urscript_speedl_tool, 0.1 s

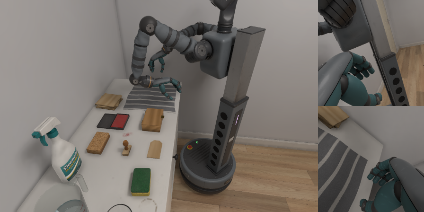R -28 526 1095, 0 100 0, -98 0 20, 44, tips 15 17 124, 21 76 125, 4 76 125, -12 77 122, -28 79 109. L 70 531 815, 60 79 -14, -77 52 -38, 44, tips 15 -18 125, 21 -76 125, 4 -76 125, -12 -77 122, -27 -79 109. Camera 1461, -2 60 80, 100 3 0

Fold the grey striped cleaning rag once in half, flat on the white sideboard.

speedl(in_tool([0.023, 0.030, 0.082, 0.03, 0.00, -0.04]), a=5) # right
rq_move(137) # right
set_thumb([0.000, 0.000, 0.000]) # right
set_index([0.000, 0.000, 0.000]) # right
set_middle([0.000, 0.000, 0.000]) # right
set_ring([0.000, 0.000, 0.000]) # right
set_little([0.000, 0.000, 0.000]) # right
speedl(in_tool([-0.077, 0.184, -0.041, -0.78, -0.40, 0.70]), a=5) # left
rq_move(139) # left
set_thumb([0.000, 0.000, 0.000]) # left
set_index([0.000, 0.000, 0.000]) # left
set_middle([0.000, 0.000, 0.000]) # left
set_ring([0.000, 0.000, 0.000]) # left
set_little([0.000, 0.000, 0.000]) # left
